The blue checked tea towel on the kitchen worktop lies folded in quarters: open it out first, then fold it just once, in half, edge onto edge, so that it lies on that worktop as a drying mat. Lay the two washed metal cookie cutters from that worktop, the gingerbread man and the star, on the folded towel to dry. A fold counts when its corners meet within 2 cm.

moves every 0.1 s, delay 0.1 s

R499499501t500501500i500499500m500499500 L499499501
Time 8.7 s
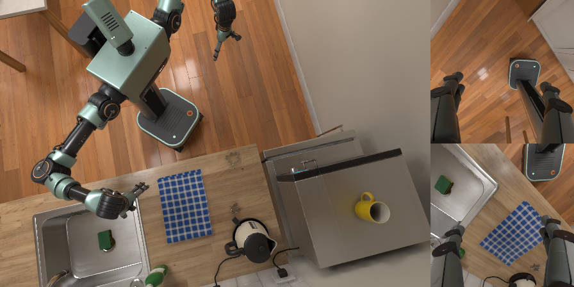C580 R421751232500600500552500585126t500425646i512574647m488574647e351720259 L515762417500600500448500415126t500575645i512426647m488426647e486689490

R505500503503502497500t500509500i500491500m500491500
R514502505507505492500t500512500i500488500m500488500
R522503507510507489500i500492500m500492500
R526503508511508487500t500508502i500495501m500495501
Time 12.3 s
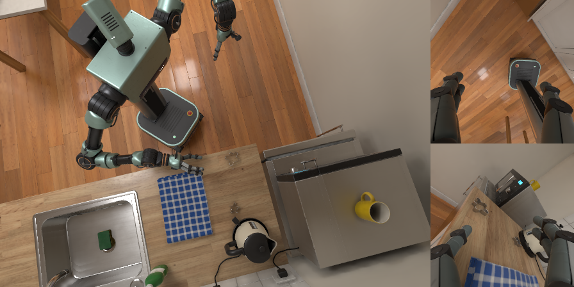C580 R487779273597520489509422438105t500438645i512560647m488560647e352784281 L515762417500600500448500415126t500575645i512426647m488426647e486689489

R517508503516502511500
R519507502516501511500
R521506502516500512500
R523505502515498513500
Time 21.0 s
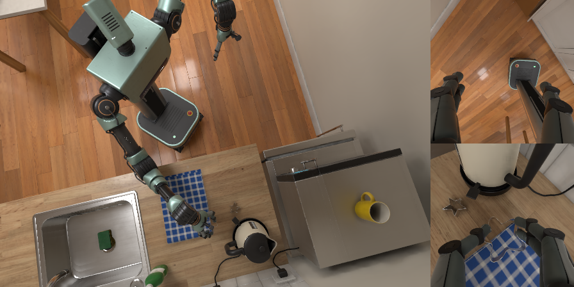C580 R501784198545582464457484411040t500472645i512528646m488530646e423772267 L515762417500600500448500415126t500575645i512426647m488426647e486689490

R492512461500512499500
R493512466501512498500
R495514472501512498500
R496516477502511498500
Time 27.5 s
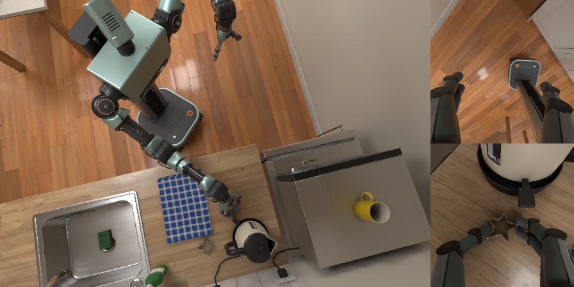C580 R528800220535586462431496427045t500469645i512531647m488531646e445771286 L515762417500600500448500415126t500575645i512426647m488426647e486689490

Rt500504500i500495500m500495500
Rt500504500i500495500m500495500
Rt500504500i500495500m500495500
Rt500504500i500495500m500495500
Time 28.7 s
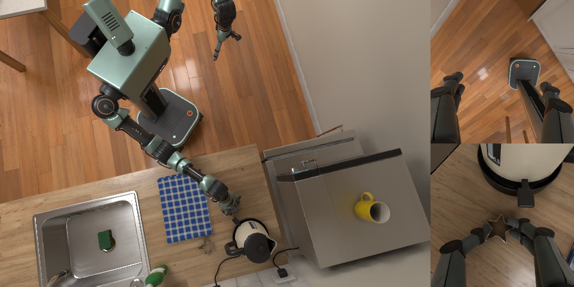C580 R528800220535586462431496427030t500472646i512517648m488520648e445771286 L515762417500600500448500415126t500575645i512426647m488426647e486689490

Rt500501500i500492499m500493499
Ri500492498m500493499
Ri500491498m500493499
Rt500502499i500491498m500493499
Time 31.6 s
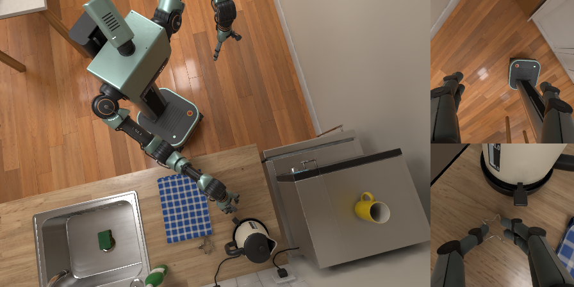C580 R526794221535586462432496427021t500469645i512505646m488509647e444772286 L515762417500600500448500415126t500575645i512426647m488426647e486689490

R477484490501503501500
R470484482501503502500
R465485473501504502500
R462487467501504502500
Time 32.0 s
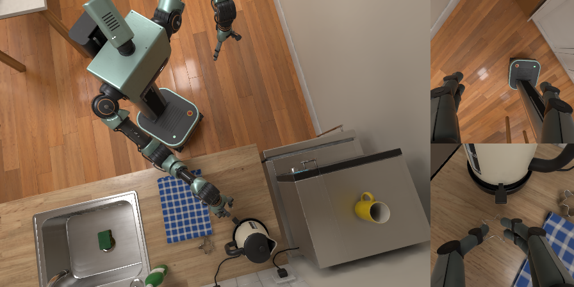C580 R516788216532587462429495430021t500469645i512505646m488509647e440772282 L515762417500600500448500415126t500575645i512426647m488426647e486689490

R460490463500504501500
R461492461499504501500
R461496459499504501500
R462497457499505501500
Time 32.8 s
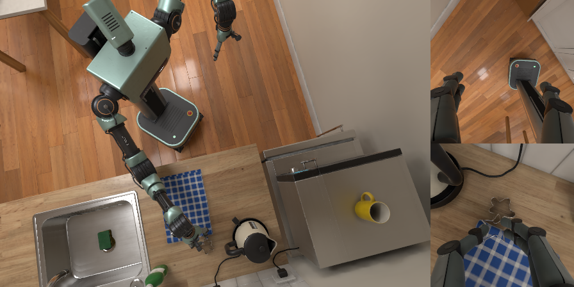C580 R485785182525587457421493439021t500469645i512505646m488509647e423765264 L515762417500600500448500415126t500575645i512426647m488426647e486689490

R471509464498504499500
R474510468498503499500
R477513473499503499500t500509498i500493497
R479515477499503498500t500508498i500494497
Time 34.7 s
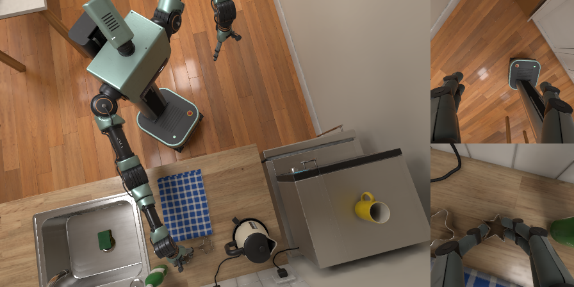C580 R468799159524586454415495448027t500466645i512507646m488512646e417755257 L515762417500600500448500415126t500575645i512426647m488426647e486689490

Rt500493500i500524500m500520500
Rt500498500m500515500
Rt500503500i500510500
Rt500505500
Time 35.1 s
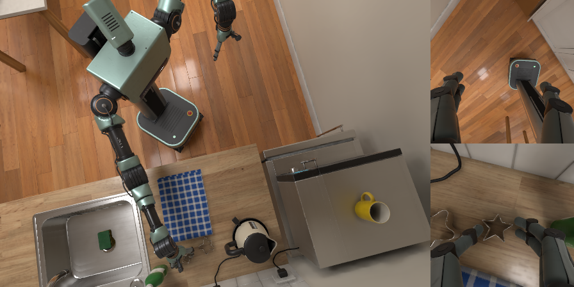C580 R468799159524586454415495448055t500459645i512530646m488531647e418755257 L515762417500600500448500415126t500575645i512426647m488426647e486689490

R499498502t500506500
Rt500506500
hold
R499499502
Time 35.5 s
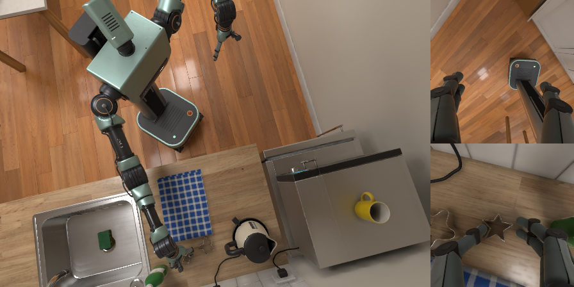C580 R468799160524585454415495448049t500465645i512532646m488532647e417755257 L515762417500600500448500415126t500575645i512426647m488426647e486689490

hold
hold
R499496501 L499497501
R499490501e501490500 L499491501e501491499
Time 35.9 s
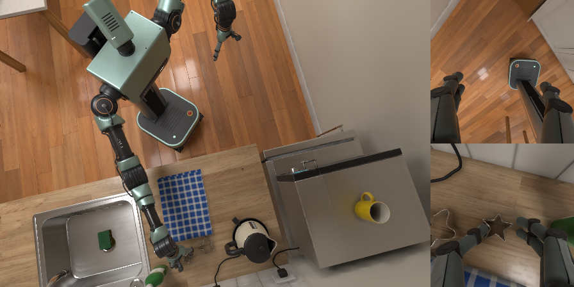C580 R468799160524586454415495448048t500467645i512532646m488532647e417755257 L515762417500600500448500415126t500575645i512426647m488426647e486689490

R499481501e501481500 L499482502e502484500
R499474501e501476500 L499475502e500475499
R499472502e501476500 L499473502e495469496
R499475501e501478500 L499475501e497472497
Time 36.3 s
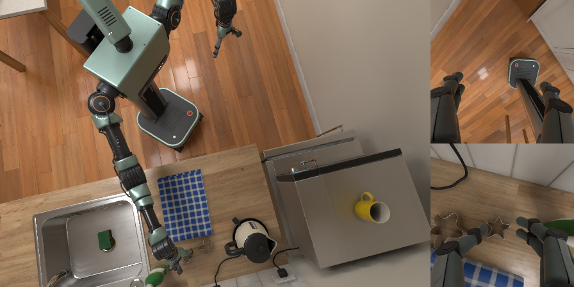C580 R468791160524585454415495448048t500467645i512532646m488532647e417749257 L515754417500600500448500415126t500575645i512426647m488426647e485683490

R499478501e501478500 L500478501e500477498
R499481501e501479500 L500482501e503481500
R500486502e501480501 L500487501e507487502
R500492502
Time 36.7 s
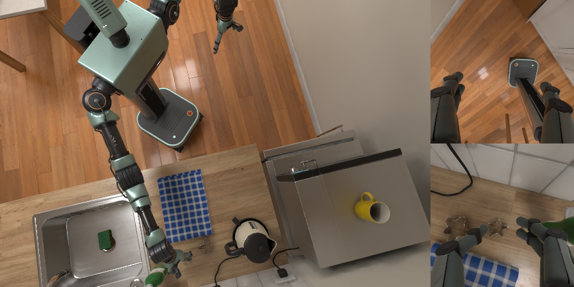C580 R468782160524585454415495448048t500467645i512532646m488532647e417740257 L515746417500600500448500415126t500575645i512426647m488426647e485673489

hold
R499500501
hold
hold
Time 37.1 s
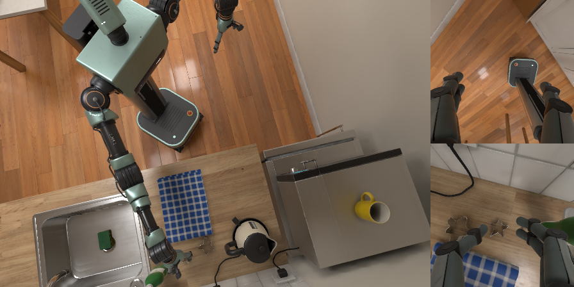C580 R468781160524586454415495448048t500467645i512532646m488532647e417738257 L515745417500600500448500415126t500575645i512426647m488426647e486672490

R503500515501498501500t500505500i500496500m500495500
R508502530501495503500 L499499502
R511504540502494504500t500505500i500496500m500495500
R510503542502494504500t500504500i500496500m500496500
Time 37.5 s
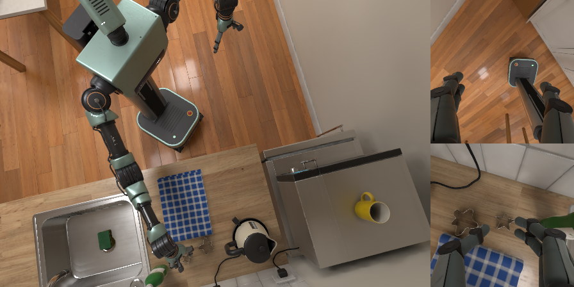C580 R471782167523587456418493444041t500471645i512529646m488528647e415744259 L515745417500600500448500415126t500575645i512426647m488426647e486672490

R510504547502493503500i500498500m500497499
R509505550501493503500i500498500m500499500
R508504552501493503500t500503500i500498500m500497500
R508504554501493503500t500500501i500499500m500500501
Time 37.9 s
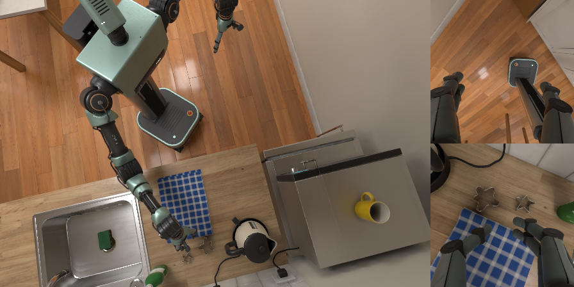C580 R475784187523588459423490436035t500474645i512526646m488525646e410757264 L515745417500600500448500415126t500575645i512426647m488426647e486672490

R507504555501493502500t500499500
R506505554501493502500t500499500m500501500
R504505555501492502500
R503504554501492502500
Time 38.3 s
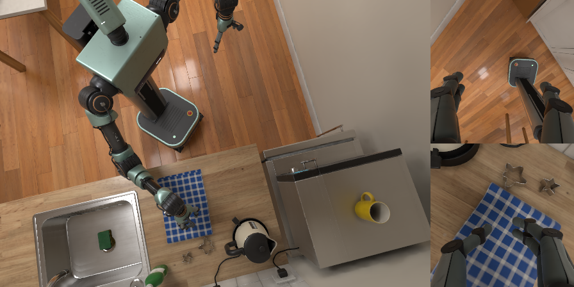C580 R478787210524589462431488429034t500474646i512525646m488525647e405768271 L515745417500600500448500415126t500575645i512426647m488426647e486672490

R502504553501493501500
R502505551501493500500
R501505548501493500500
R500505545501493501500
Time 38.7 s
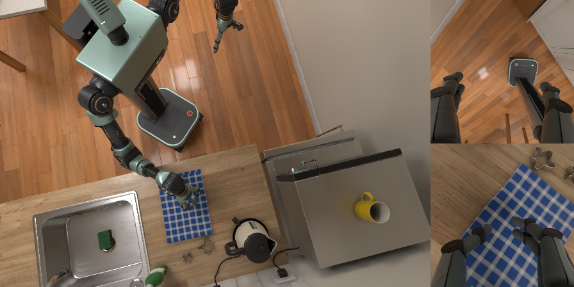C580 R479789232527590465439488422034t500474646i512525646m488525647e403777281 L515745417500600500448500415126t500575645i512426647m488426647e486672490

R500504539501494501500
R500504535502495501500
R499505528502495501500
R499506522502496501500
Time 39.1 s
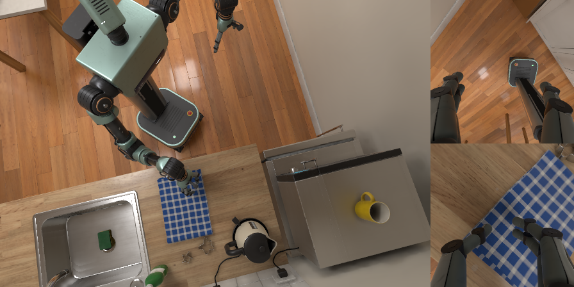C580 R479791248529590469446488417034t500474646i512525646m488525647e403784292 L515745417500600500448500415126t500575645i512426647m488426647e486672490

R499503512501498501500 L498499500
hold
hold
hold
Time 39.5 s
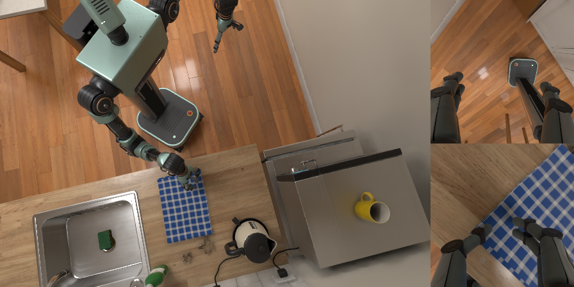C580 R479792252529591470448488415034t500474646i512525646m488525647e404786297 L515745417500600500448500415126t500575645i512426647m488426647e486671489

hold
hold
R499500499
hold
hold
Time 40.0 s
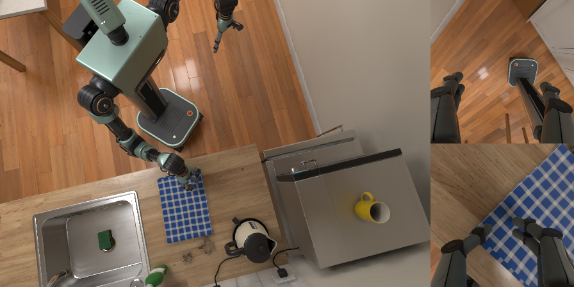C580 R479792252528591470448488415034t500474646i512525646m488525647e404786297 L515745417500600500448500415126t500575645i512426647m488426647e486671490

hold
R497505500501499501500
R496510499502499503500
R496512499503500504500
R497510499504500504500
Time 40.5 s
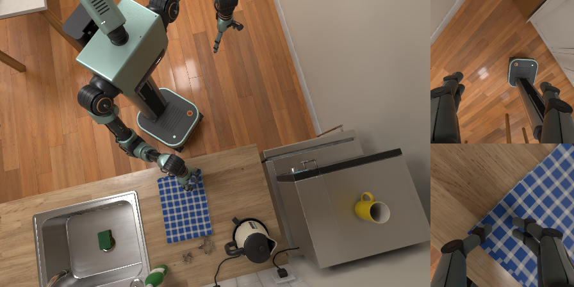C580 R478795252527592472449489415034t500474646i512525646m488525647e404786296 L515745417500600500448500415126t500575645i512426647m488426647e486671490

R497509499504499503500
R498507499503499503500
R499504500502500502500
hold
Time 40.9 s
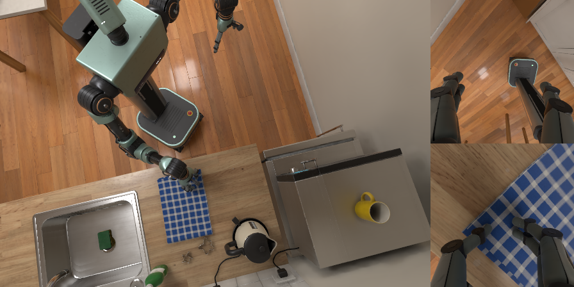C580 R478799251522595477450490414034t500474646i512525646m488525647e404785295 L515745417500600500448500415126t500575645i512426647m488426647e486671489

hold
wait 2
R499500500
R499502500
hold
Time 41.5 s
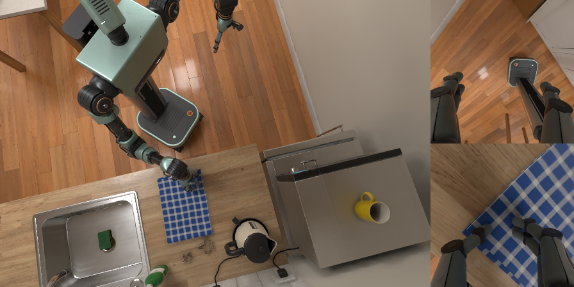C580 R478799251521595477450491414034t500474646i512525646m488525647e405785295 L515745417500600500448500415126t500575645i512426647m488426647e486671490

R498502500
R499499500
hold
hold
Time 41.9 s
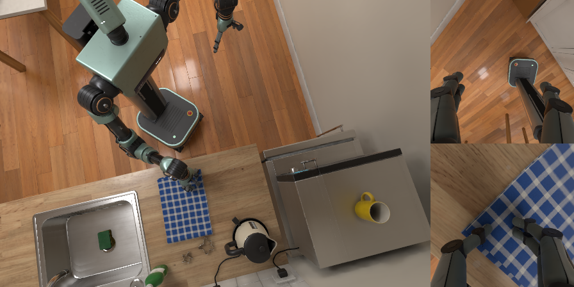C580 R478800251522595478450491414034t500474645i512525646m488525647e404785295 L515745417500600500448500415126t500575645i512426647m488426647e486671489

hold
Rt500499500
hold
hold
R499500500
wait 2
R498500500
Rt500499501
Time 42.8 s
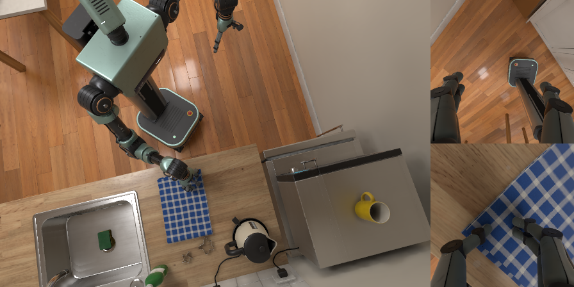C580 R478800251521595478450491414034t500474645i512525646m488525647e405785295 L515745417500600500448500415126t500575645i512426647m488426647e486671489

R499500500
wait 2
Rt500505500i500496501m500495500
Rt500506500
Rt500506500i500495500m500495500
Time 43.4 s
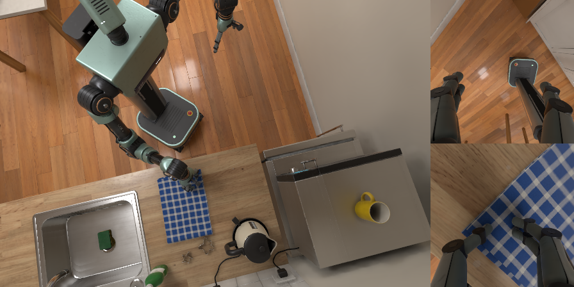C580 R478800251521595478450491414030t500476646i512524647m488523647e404785295 L515745417500600500448500415126t500575645i512426647m488426647e486671489

Rt500506500i500494500m500495500
Rt500506500i500494500m500495500
Rt500506500i500495500m500495500
Rt500506500i500494500m500495500
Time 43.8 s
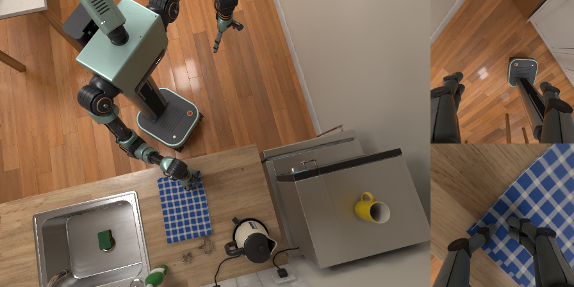C580 R478800251521595478450491414017t500483646i512517647m488517647e404785295 L515745417500600500448500415126t500575645i512426647m488426647e486671489

Rt500506500i500494500m500494500
Rt500506500i500494500m500494500
R499500500t500506500i500494500m500494500
Rt500506499i500494499m500493499
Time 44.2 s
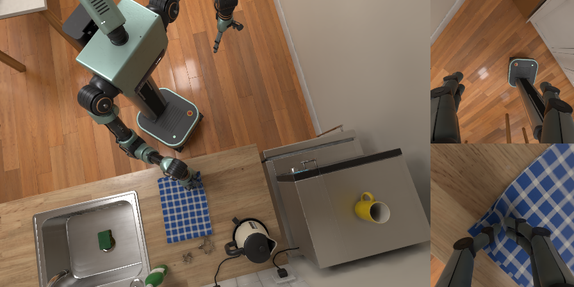C580 R478800251521595477450491414005t500490646i512511647m488512647e404785295 L515745417500600500448500415126t500575645i512426647m488426647e486671489

Rt500506499i500494499m500493499
Rt500506500i500494500m500493500
Rt500501499m500496499
Rt500501499i500492499m500498499
Rt500514493i500489494m500489495
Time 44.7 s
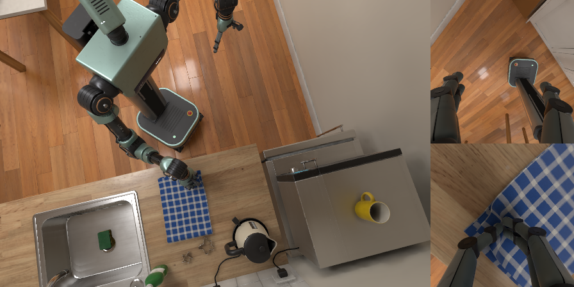C580 R477800251521595477450490414000t500492647i512508649m488509648e404785295 L515745417500600500448500415126t500575645i512426647m488426647e486671489

Rt500527485i500480489m500479490
Rt500537475i500472482m500471484
hold
Rt500526480
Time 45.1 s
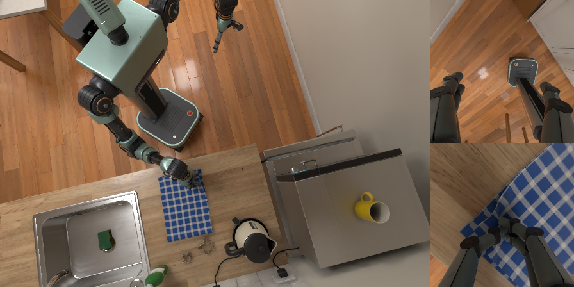C580 R478800251521595477450491414000t500502642i512501645m488500644e404785296 L515745417500600500448500415126t500575645i512426647m488426647e486671489

Rt500522483i500482488m500483489
Rt500517486i500486491m500486491
hold
Rt500518486i500485491m500485491
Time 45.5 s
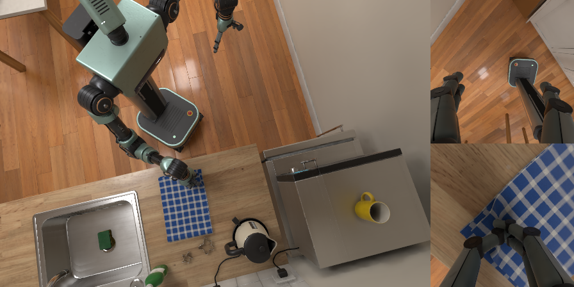C580 R478800251521595477450491414000t500510638i512493641m488494641e404785296 L515745417500600500448500415126t500575645i512426647m488426647e486671489

Rt500517488
Rt500516489
Rt500516488m500484491
Ri500484490
Rm500484490
Rt500517487
Rt500517486
Ri500483490
hold
Ri500483489
Rm500483490
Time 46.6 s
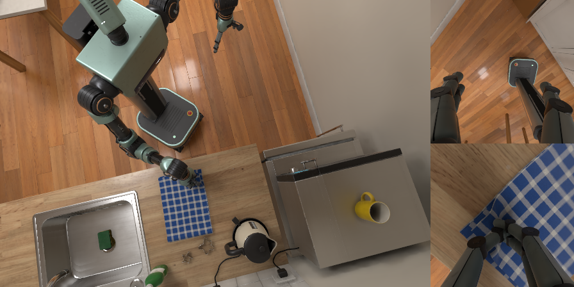C580 R478800251521595477450491414000t500511639i512493642m488494642e404785296 L515745417500600500448500415126t500575645i512426647m488426647e486671489

hold
Rt500517487
Rm500484489
R499498500500500499500
R499495500499499497500
R498492500498499495500t500517486
R497488498497499494500
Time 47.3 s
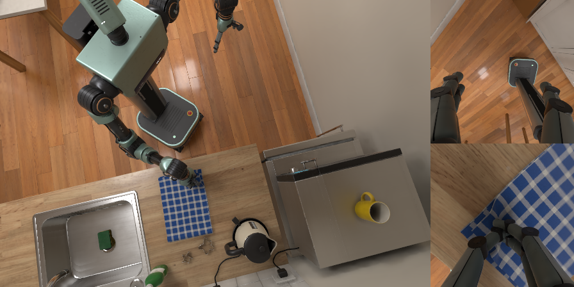C580 R478799251523595477451491414000t500511639i512493642m488493642e403785295 L515745417500600500448500415126t500575645i512426647m488426647e486671489

R497485496497499494500
R496482494497499495500
R496481493497499496500
R496482493497499496500t500483507i500511505m500511505
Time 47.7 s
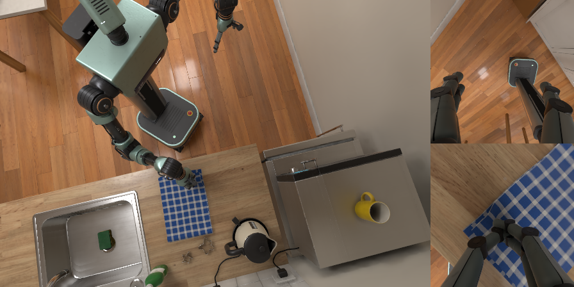C580 R477794250531591474451491413000t500512639i512493642m488493642e398784291 L515745417500600500448500415126t500575645i512426647m488426647e486671490

R497484494498500497500t500483506
R497490497
Rm500509504
Ri500509504
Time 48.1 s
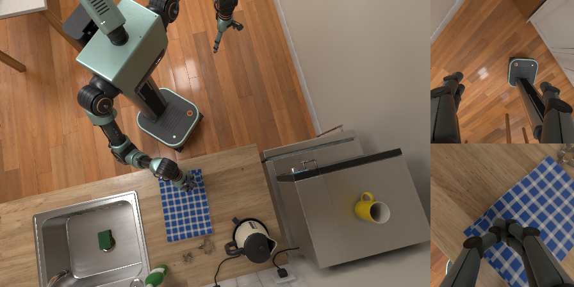C580 R476788247534589471451491413000t500507639i512495643m488495643e396782287 L515745417500600500448500415126t500575645i512426647m488426647e486671489

hold
Rt500487505i500510504
hold
Rm500510505
Ri500511505m500511505
hold
Rt500487505
Rm500512505
Ri500512506
Rt500487505m500512506
Ri500513506m500513506
Rt500487505
Rt500487505
hold
Rt500487505
hold
Rt500486504
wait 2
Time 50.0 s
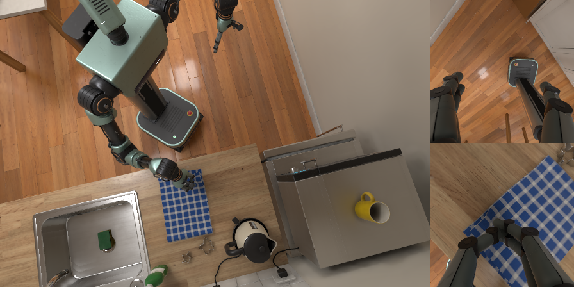C580 R476788247534589471451491413000t500503637i512492642m488492642e395782287 L515745417500600500448500415126t500575645i512426647m488426647e486671489

hold
Rt500488504i500514506m500514506
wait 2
Rt500489504m500514507
Rt500489504i500514507
Rt500489503
hold
Rt500488504i500516507m500516507
Rt500490504i500515507m500515507
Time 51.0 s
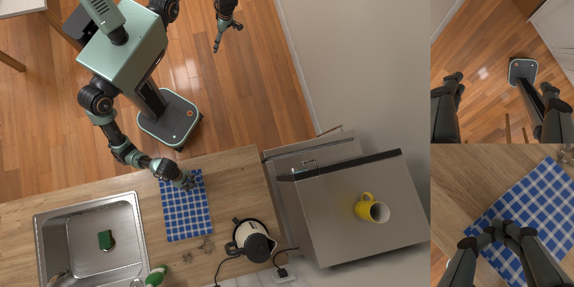C580 R476788247534589471451491413000t500501636i512490642m488490641e395782286 L515745417500600500448500415126t500575645i512426647m488426647e486671489

hold
Rt500472509i500517507m500517507
Rt500430506i500515506m500515506
Rt500429505
hold
Rt500495499i500495497m500495497
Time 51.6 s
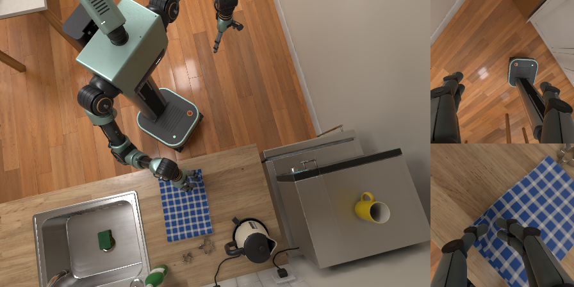C580 R476788247534589471451491413033t500450647i512501646m488501646e395782287 L515745417500600500448500415126t500575645i512426647m488426647e486671489

Rt500527501i500482489m500482489
Rt500538500i500477485m500477485
Rt500530497i500484489m500484489
Rt500487498i500517509m500517509
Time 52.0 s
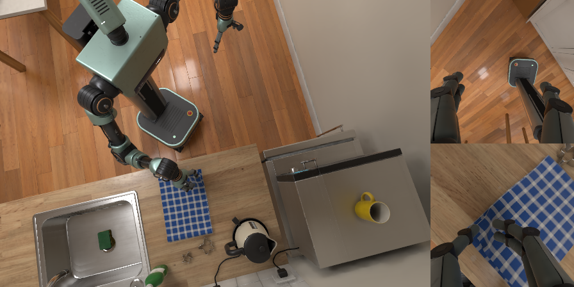C580 R476788247534589471451491413013t500458646i512488638m488488638e395782286 L515745417500600500448500415126t500575645i512426647m488426647e486671489

Rt500486500i500522513m500522513
Rt500496501m500519511
Rt500504500
Rt500502500i500502501m500502501
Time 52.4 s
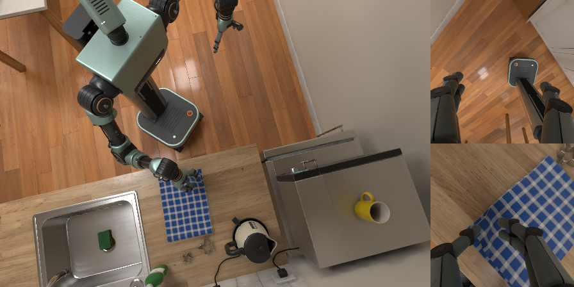C580 R476788247534589471451491413030t500456645i512502646m488502646e395782286 L515745417500600500448500415126t500575645i512426647m488426647e486671489

Rt500504500
hold
Rt500505501
Rt500504501
Rt500505501
